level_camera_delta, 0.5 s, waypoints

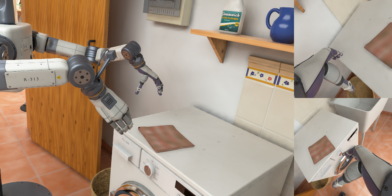R -61 331 756, 1 66 75, 83 41 -37, 90, tips 15 -7 125, 21 96 127, 4 100 125, -12 101 122, -28 101 104. L 52 378 1162, 0 100 0, -97 0 -23, 96, tips 15 12 123, 21 -106 124, 4 -106 125, -13 -107 122, -28 -104 102. Base. Camera 1361, 4 33 94, 99 -11 0

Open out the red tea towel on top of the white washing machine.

R517568541522492505501t500500500i500504499m500500500r500500500l500500500 L500500500500500500500
